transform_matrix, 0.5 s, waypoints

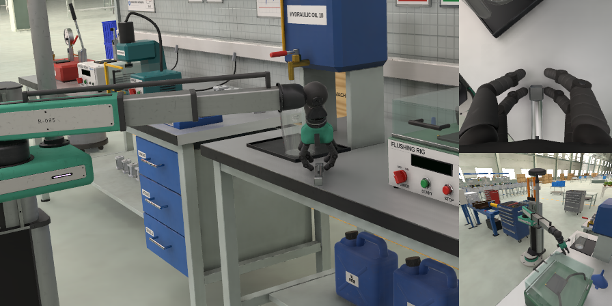R 315 857 24, -33 25 -91, 60 80 0, 29, tips 18 -23 146, 18 22 147, -18 22 146, -18 -22 146. Camera 2078 -405 610, -85 46 -24, 49 87 -7
matrix: -0.727 0.602 -0.330 0.315 0.546 0.798 0.253 0.857 0.416 0.004 -0.909 0.024; gripper: 0.029; thumb: 0.018 -0.023 0.146; index: 0.018 0.022 0.147; middle: -0.018 0.022 0.146; ring: -0.018 -0.022 0.146

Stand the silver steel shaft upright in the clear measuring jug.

matrix: -0.726 0.602 -0.332 0.315 0.546 0.799 0.254 0.857 0.418 0.003 -0.909 0.024; gripper: 0.013; thumb: 0.018 -0.015 0.146; index: 0.018 0.012 0.147; middle: -0.018 0.021 0.146; ring: -0.018 -0.016 0.146
